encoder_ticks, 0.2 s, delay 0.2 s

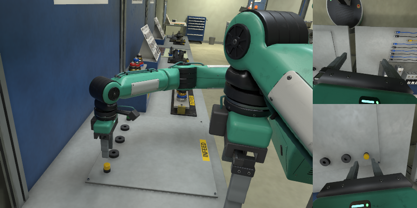R joints 84 -3 -81 60 80 -95 53, 657 111 83, -1 -1 -100, -16 99 -1, 40. L joints 121 86 -82 133 -60 115 -125, 320 390 292, 0 -1 -100, 0 100 -1, 110. Torso joints 606. Camera 379 703 537, 19 -90 -40, -97 -24 7
3000,2012,1124,2730,2961,965,2653,40,3421,3023,1117,3566,1370,3357,625,110,606

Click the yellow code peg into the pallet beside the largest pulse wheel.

2987,2002,1119,2714,2948,982,2647,39,3421,3024,1117,3567,1370,3356,625,110,606
